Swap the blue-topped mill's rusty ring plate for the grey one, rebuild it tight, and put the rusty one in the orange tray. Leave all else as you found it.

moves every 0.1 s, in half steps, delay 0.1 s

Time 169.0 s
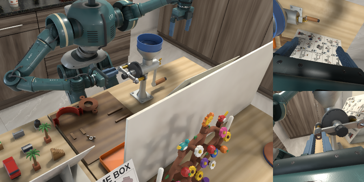C538 R488676511577500564564500423020e371681485 L565636546501600500576499565110e566610616

hold
hold
R505500503
R508498504
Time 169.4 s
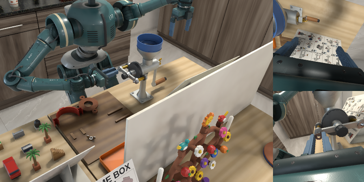C538 R488676511577500564564500423020e371681485 L565636546501600500576499565110e566610616

R505498503
R503500503
R503500503
R503500503
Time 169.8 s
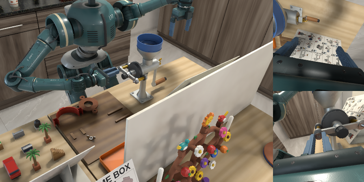C538 R490676512577500564564500423020e372682484 L565636546501600500576499565110e566610616

R503500503
R505502503
R508502504
R508500506
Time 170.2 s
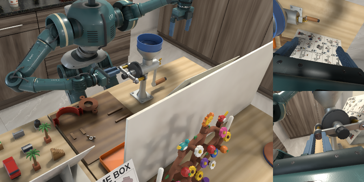C538 R490676513577500564564500423020e373683484 L565636546501600500576499565110e566610616

R509500508
R509500508
R509500508
R506500506
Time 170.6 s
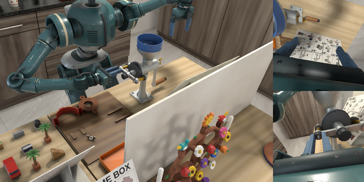C538 R492676514577500564564500423020e375683484 L565636546501600500576499565110e566610616

R500500500
hold
hold
hold
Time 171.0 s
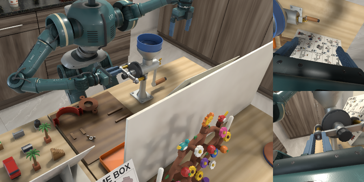C538 R493676514577500564564500423020e375684484 L565636546501600500576499565110e566610616

hold
hold
hold
hold
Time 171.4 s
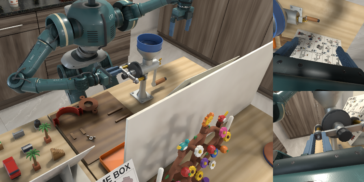C538 R493676514577500564564500423020e375684484 L565636546501600500576499565110e566610616

hold
hold
R497500499502500499530
hold
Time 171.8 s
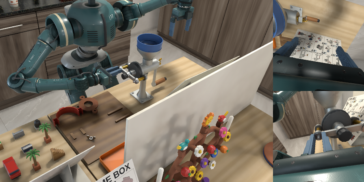C538 R493676514577500564564500423020e375684484 L565636546501600500576499565110e566610616

R497502497
R492500494
R478500484
R469502468497500503500
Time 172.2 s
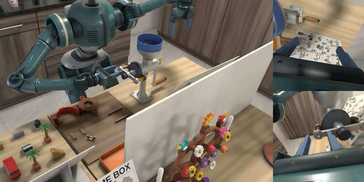C538 R492676514577500564564500423050e374683484 L565636546501600500576499565110e566610616

R476516443484500517500
R493532423473500534500
R522544416462500545500
R548550418456500554500e586476446
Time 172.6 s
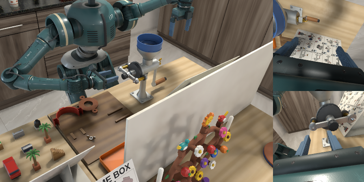C538 R487679502576516563564500423050e371675481 L565636546501600500576499565110e566610616

R560550418453500557500
R561550414450502560500
R559548413448502560500
R555546416450502560500
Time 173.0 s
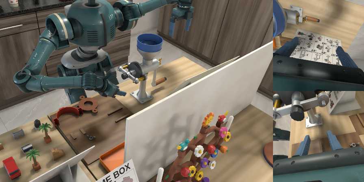C538 R499690484558565549565501424050e394669470 L565636546501600500576499565110e566610616

R555544416450500560500
R553544416450500560500
R545554429455500552500
R537568444464498540500
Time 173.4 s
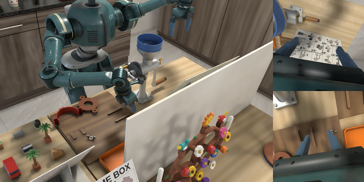C538 R510700465520596518564501423050e426659467 L565636546501600500576499565110e566610616

R520566469478498524500
R508554491
R501532502
hold
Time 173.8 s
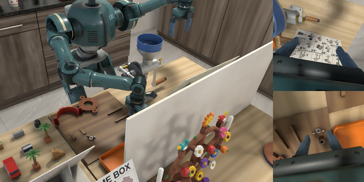C538 R515712456500600500563500423050e442658473 L565636546501600500576499565110e566610616

R501502502
hold
hold
hold
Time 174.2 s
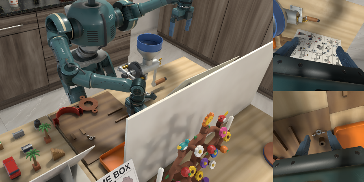C538 R515713457500600500564500423050e441659473 L565636546501600500576499565110e566610616

hold
hold
hold
R500516500
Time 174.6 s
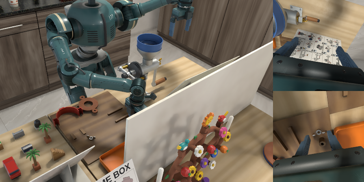C538 R515713457500600500564500423050e441659473 L565636546501600500576499565110e566610616

R500528500
R500532500
R502526499
R501516502
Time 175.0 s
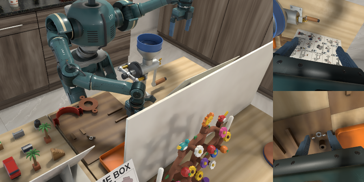C538 R515718457500600500564500423050e441661473 L565636546501600500576499565110e566610616

hold
hold
hold
hold
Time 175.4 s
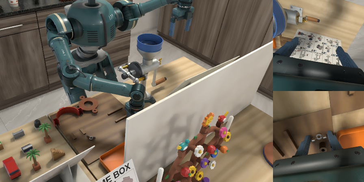C538 R515720457500600500564500423050e442662474 L565636546501600500576499565110e566610616

hold
hold
hold
R500500500501500502494
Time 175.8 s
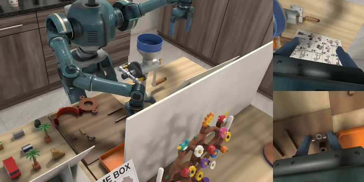C538 R515720457500600500564500423050e442662474 L565636546501600500576499565110e566610616

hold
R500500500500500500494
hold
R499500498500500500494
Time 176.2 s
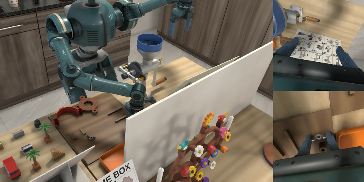C538 R515720457500600500564500423042e442662474 L565636546501600500576499565110e566610616

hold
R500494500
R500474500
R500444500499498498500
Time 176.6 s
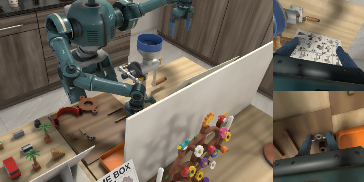C538 R515720457500600500564500423041e442661474 L565636546501600500576499565110e566610616

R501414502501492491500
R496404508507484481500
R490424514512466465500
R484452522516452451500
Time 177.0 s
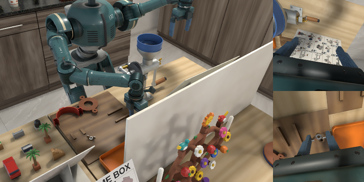C538 R515703458507600502569497427042e437655470 L565636546501600500576499565110e566610616

R481468527519448446500
R482472529518446444500
R482472531513448441500
R482470531510452438500
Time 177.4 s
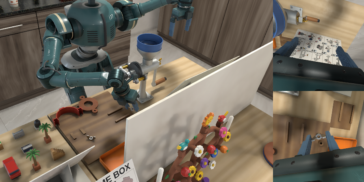C538 R511694463540589523586473456041e417661466 L565636546501600500576499565110e566610616

R482468531505456436500
R483468533501460430500
R483468533499466429500
R483466533498470427500
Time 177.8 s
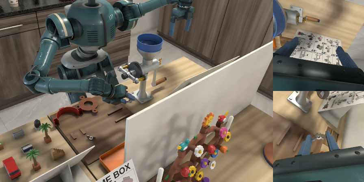C538 R507687470567560544572433482041e400671469 L565636546501600500576499565110e566610616

R485464532496472426500
R487466533494476427500
R496468541493478429500
R505472544494482441500
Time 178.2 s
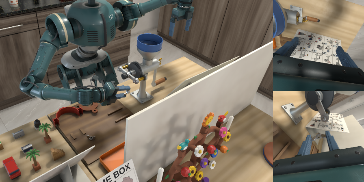C538 R504680477579521558528404496041e393684477 L565636546501600500576499565110e566610616

R521484540498490467500
R526496530499498490500
R517500516499500498500
hold
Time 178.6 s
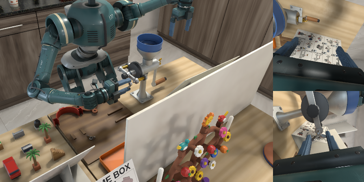C538 R507676486577500564500400500041e398692482 L565636546501600500576499565110e566610616

hold
hold
hold
hold
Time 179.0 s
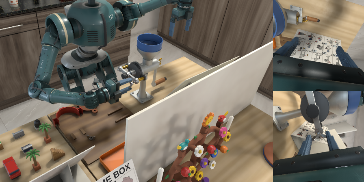C538 R508676486577500564500400500041e398692482 L565636546501600500576499565110e566610616

R501498504
R504496507
R506498506
R508500506
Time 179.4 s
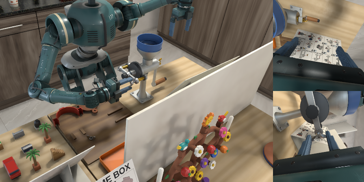C538 R508675487577500564500400500041e398692482 L565636546501600500576499565110e566610616

R508500506
R508500506
R506500506
R506500506
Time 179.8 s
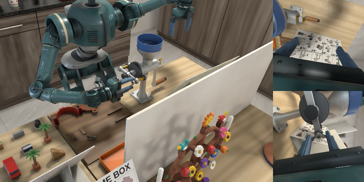C538 R510675488577500564500400500041e400693482 L565636546501600500576499565110e566610616

hold
R505500503
hold
hold
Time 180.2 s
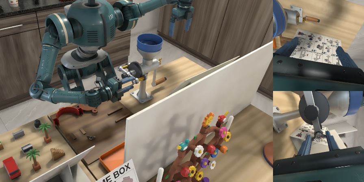C538 R510675489577500564500400500041e400693482 L565636546501600500576499565110e566610616

R505500503506500505500
R506500505537500530500
R506498505571500560500
R506498505585500572500
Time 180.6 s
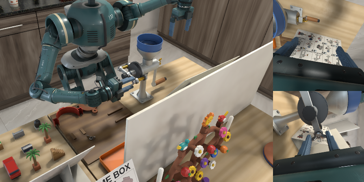C538 R510675489577500564510401488041e400692481 L565636546501600500576499565110e566610616

R506498506588500575500
R506498506588500573500
R506498506588500573500e492468480
R506498506588500575500
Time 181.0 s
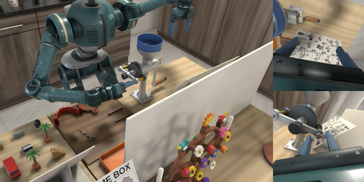C538 R510675488577500564554446435041e398686477 L565636546501600501576499565110e566610616

R506498506591500576500
R507498508588500575500
R507498508589500577500
R507498508588500575500
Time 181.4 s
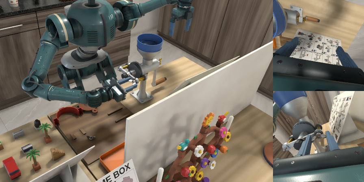C538 R511675488577500564561530427041e396679473 L565636546501600501576499565110e566610616

R507498508582500569500e502466485
R507498508551500543500e503478491
R507498508520500517500
hold
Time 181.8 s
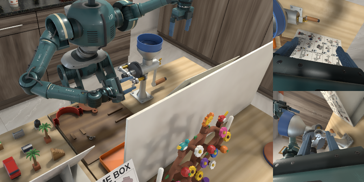C538 R511675487577500564533585460041e395673471 L565636545501600501576499565110e566610616

hold
hold
hold
hold
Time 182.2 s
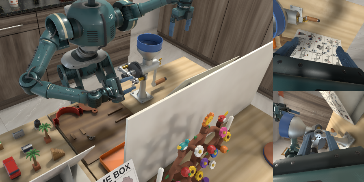C538 R511675487577500564532587462041e395673471 L565636546501600501576499565110e566610616

hold
hold
hold
R501500502500500500500
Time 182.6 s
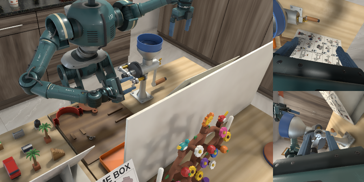C538 R511675487577500564532587462041e395673471 L565636546501600501576499565110e566610616

hold
hold
hold
R500500500
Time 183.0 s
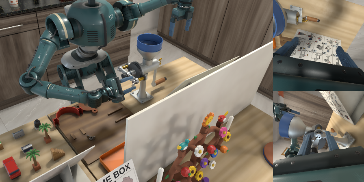C538 R511675487577500564532587462041e395673471 L565636546501600500576499565110e566610616

hold
hold
hold
R500500500500500500514
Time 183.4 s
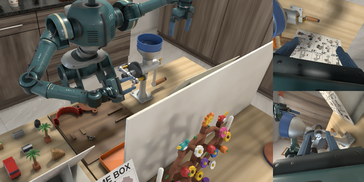C538 R511675487577500564532587462041e395673471 L565636546501600500576499565110e566610616

R500500500500500500509
hold
hold
hold
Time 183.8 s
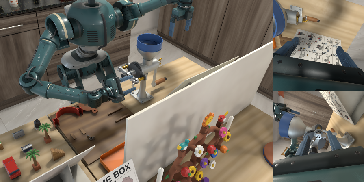C538 R511675487577500564532587462050e395673471 L565636546501600500576499565110e566610616

R505496496
R512490492
R519498486500498500500
R524516476
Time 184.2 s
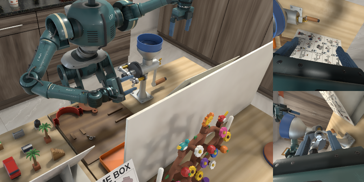C538 R512674487577500564532587462050e397673470 L565636546501600500576499565110e566610616

R523528472497500497500
R518526478491500492500
R510528486489500491500
R501532497489502491500
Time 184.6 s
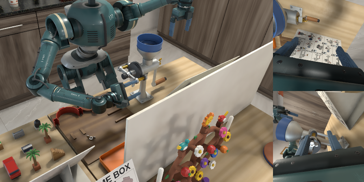C538 R517679482576500565535585459050e403675471 L565636546501600500576499565110e566610616

R492532509488502489500
R485526519488500489500
R481518525487500492500
R477508528487500492500
